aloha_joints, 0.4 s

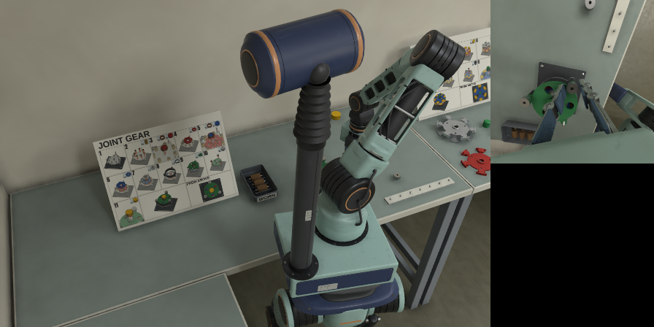R joints 75 35 55 133 -51 37 -109, 342 -155 111, 1 -1 -100, -78 -62 0, 33. Torso joints 396. Base. Camera -778 364 1224, 73 -10 -67, -16 -99 -2
[1.302, 0.604, 0.967, 2.319, -0.895, 0.647, -1.895, 0.24, 0.396, 0.000, 0.000, 0.000]

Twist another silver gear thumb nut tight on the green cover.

[1.304, 0.602, 0.966, 2.320, -0.893, 0.644, -1.891, 0.08, 0.396, 0.000, 0.000, 0.000]
